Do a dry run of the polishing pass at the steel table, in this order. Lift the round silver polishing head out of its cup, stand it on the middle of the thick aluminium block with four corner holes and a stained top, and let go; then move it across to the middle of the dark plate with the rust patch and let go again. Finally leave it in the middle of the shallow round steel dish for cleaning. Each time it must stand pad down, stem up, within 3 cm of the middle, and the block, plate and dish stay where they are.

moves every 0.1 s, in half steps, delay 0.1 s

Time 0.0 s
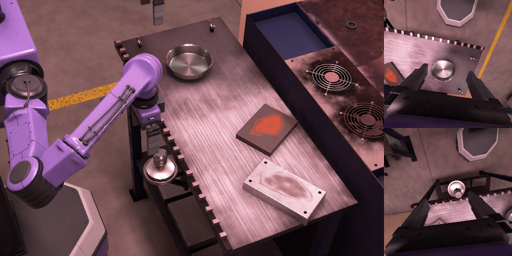C548 R481786499500600500460500592094e424766448 L480776611500600500460500592094e399713630

hold
R501502501501498499500
R501508504502494496500
R505516509502488493500
R507526513505482487500
R511536517508474485500
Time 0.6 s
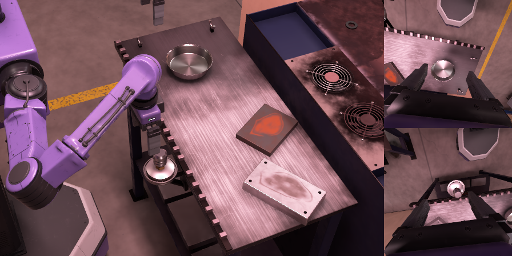C548 R481787500502600501457500590094e423766448 L480776610500600500460500592094e399713630

R512544522511468482500
R515550525513466482500
R515552527515464481500
R516554529516466482500
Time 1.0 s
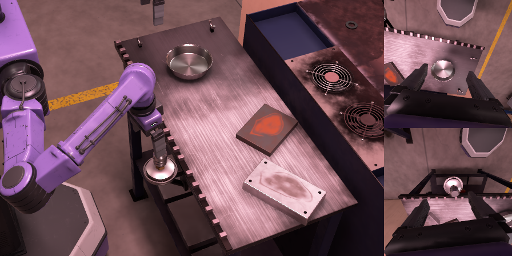C548 R483794503511599507442500581094e418769447 L480776611500600500460500592094e399713630

R515556527516466482500
R513554526516470485500
R510550523515474486500
R509540519510480490500
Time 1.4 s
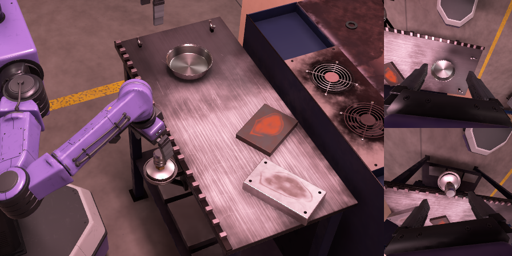C548 R486804508518596520427500568094e413773446 L480776611500600500460500592094e399713630

R507532513507486493500e489500500
R505520509504492496500
hold
hold
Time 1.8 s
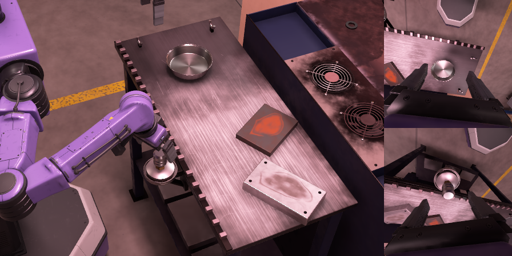C548 R487811511520594527420500560094e411774446 L480776610500600500460500592094e399713630

hold
R501506501
R503516503500498500500
R505530509
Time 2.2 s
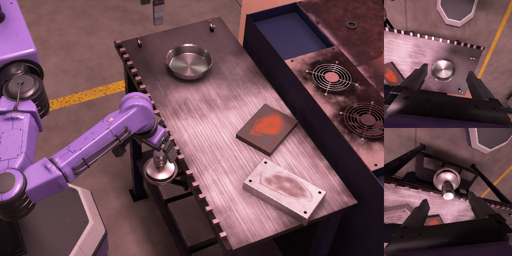C548 R488811511521594527420500560094e410774446 L480776610500600500460500592094e399713630

R508544512
R509556516
R511562517
R511558517
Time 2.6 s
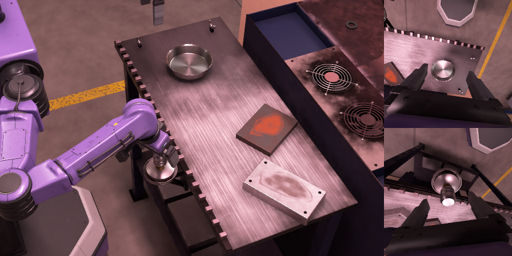C548 R489819513520594528419500559094e412774446 L480776610500600500460500592094e399713630

R509548513
R507534510
R504522507
R501512504
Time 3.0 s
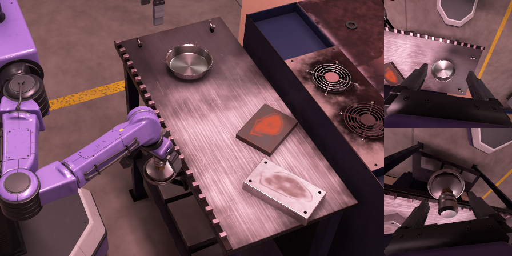C548 R491828515520594527419500559094e416774446 L480776611500600500460500592094e399713630

hold
hold
hold
R500498500500500500460
R500498500500500500460
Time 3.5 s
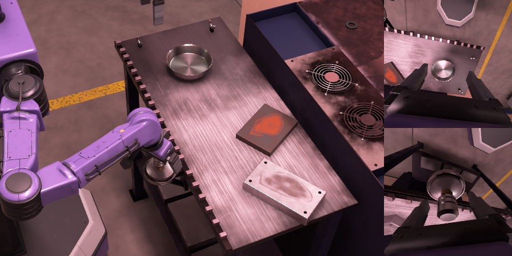C548 R491829516520594527419500559094e416774446 L480776611500600500460500592094e399713630

R500500500500500500460
R500500500500500500460
R500500500500500500460
R500500500500500500490
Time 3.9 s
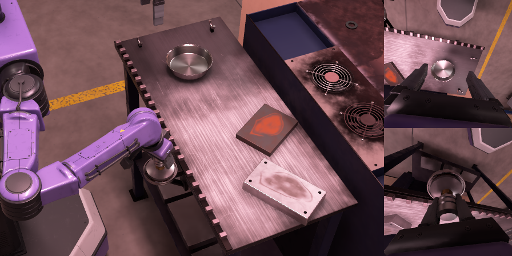C548 R491829516520594527419500559037e416774446 L480776611500600500460500592094e399713630

R500498500500500500490
R500486500500500500490
R501470501
R507442499500502500500
R519422496500506500500
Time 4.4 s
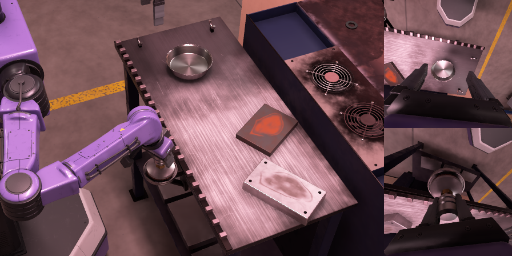C548 R491826516520594528419500559038e416775446 L480776610500600500460500592094e399713630

R550418489500514500500
R584430482500522500500
R613456477500528500500
R625476473500532500500
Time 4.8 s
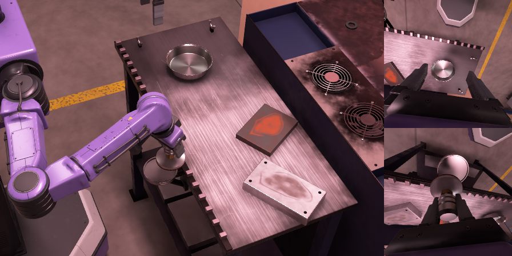C548 R501813513522594526425499566038e422774447 L480776610500600500460500592094e399713630

R628490471500534497500
R628494471500534497500
R627496472500534497500
R627498472499534499500
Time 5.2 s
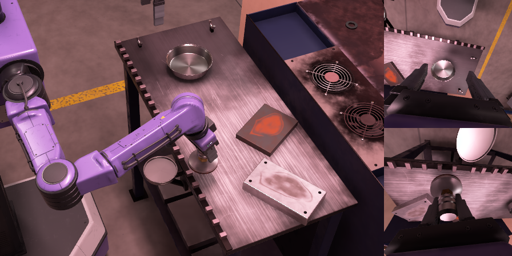C548 R523812508526594521440499580038e436772452 L480776610500600500460500592094e399713630

R628498471499536499500
R627498469499536499500e581494558
R627496469499536499500e582498568
R626498471499534499500
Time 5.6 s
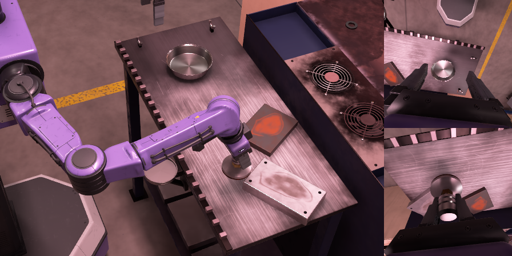C548 R546812503530594515458499591038e451770461 L480776610500600500460500592094e399713630

R626500471499534499500
R620506473499532496500
R603516475497528497500
R580526480497522497500
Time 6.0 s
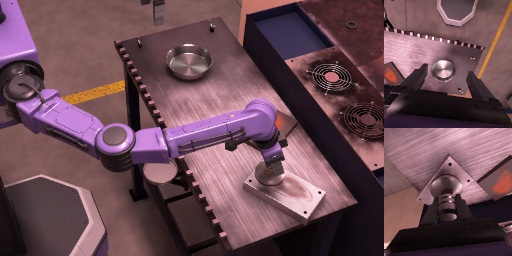C548 R568813499532594509476499597038e466770477 L480776610500600500460500592094e399713630

R549528488499516499500
R526526492
R509514495
hold
